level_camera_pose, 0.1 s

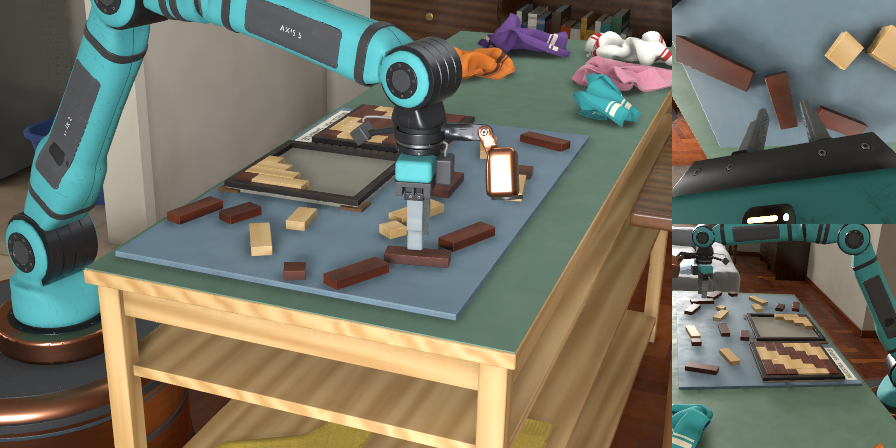R 107 561 1338, 0 100 0, 23 0 97, 45. Camera 612, 0 38 93, 100 1 0
R527640585500600500523500597045

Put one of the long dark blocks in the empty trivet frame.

R527644584
